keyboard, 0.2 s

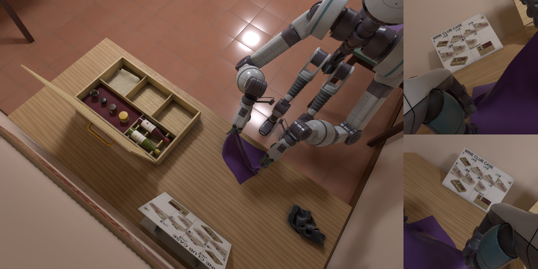R 282 1205 554, 1 100 -8, -55 -7 -83, 0, tips 20 49 153, 30 57 153, 6 63 154. L 441 1325 441, -26 96 -10, 59 24 77, 20, tips 21 -38 153, 30 -78 154, 6 -78 154. Base. Camera 2197, 7 91 40, 100 -8 0

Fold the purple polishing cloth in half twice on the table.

R> d2 r2 s1 L> a1 f4
